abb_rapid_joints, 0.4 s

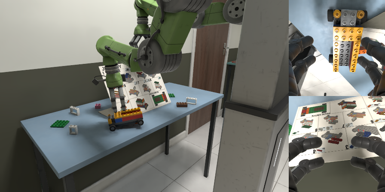R joints -8 -7 81 39 59 -147 -15, 525 -132 324, 0 0 -100, 12 99 0, 41, tips 18 -28 130, 18 28 130, -18 29 130, -18 -29 130. L joints -6 -17 32 83 142 127 -71, 399 134 119, -7 -11 -99, 84 -55 0, 76, tips 19 46 147, 18 -46 147, -18 -46 147, -18 46 147. Torso joints 837. Base. Camera -237 587 413, 69 -66 -31, -69 -72 0
T_ROB_R: MoveAbsJ [-8.4,-6.8,80.6,38.6,59.2,-146.9,-15.4], vmax, fine, tool0;
T_ROB_R: g_MoveTo 40.7;
T_ROB_R: Set_thumb [18.4,-28.4,130.3];
T_ROB_R: Set_index [18.4,28.3,130.4];
T_ROB_R: Set_middle [-18.4,29.2,130.3];
T_ROB_R: Set_ring [-18.4,-29.0,130.5];
T_ROB_L: MoveAbsJ [-6.1,-16.9,32.2,83.2,141.6,127.2,-71.0], vmax, fine, tool0;
T_ROB_L: g_MoveTo 75.6;
T_ROB_L: Set_thumb [18.6,45.8,146.5];
T_ROB_L: Set_index [18.4,-45.8,146.9];
T_ROB_L: Set_middle [-18.4,-45.6,146.6];
T_ROB_L: Set_ring [-18.4,45.6,146.7];
Set_torso [837.1];
Set_base [0.0,0.0,0.0];

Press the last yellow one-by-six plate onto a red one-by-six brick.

T_ROB_R: MoveAbsJ [-8.4,-6.9,80.6,38.6,59.2,-146.9,-15.4], vmax, fine, tool0;
T_ROB_R: g_MoveTo 40.4;
T_ROB_R: Set_thumb [18.3,-28.5,130.3];
T_ROB_R: Set_index [18.4,28.2,130.3];
T_ROB_R: Set_middle [-18.4,29.3,130.2];
T_ROB_R: Set_ring [-18.4,-28.9,130.9];
T_ROB_L: MoveAbsJ [-10.5,-14.1,28.4,81.4,145.5,121.6,-63.5], vmax, fine, tool0;
T_ROB_L: g_MoveTo 75.9;
T_ROB_L: Set_thumb [18.6,46.0,146.5];
T_ROB_L: Set_index [18.4,-46.1,146.9];
T_ROB_L: Set_middle [-18.4,-45.5,146.6];
T_ROB_L: Set_ring [-18.4,46.1,146.7];
Set_base [0.2,0.0,0.0];
